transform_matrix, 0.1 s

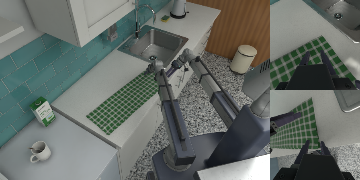R 729 -16 39, 1 56 -83, 30 -79 -53, 37. L 788 126 42, 57 10 -82, 17 -98 0, 37. Camera -328 482 1123, 66 -15 -74, -22 -98 0
right matrix: 0.954 0.300 0.010 0.729 0.244 -0.793 0.558 -0.016 0.175 -0.530 -0.829 0.039; gripper: 0.037
left matrix: 0.806 0.174 0.565 0.788 0.142 -0.985 0.100 0.126 0.574 -0.001 -0.819 0.042; gripper: 0.037

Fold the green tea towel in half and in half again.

right matrix: 0.902 0.415 0.123 0.727 0.294 -0.797 0.528 -0.012 0.317 -0.440 -0.840 0.037
left matrix: 0.793 0.301 0.530 0.806 0.257 -0.953 0.158 0.117 0.553 0.011 -0.833 0.039
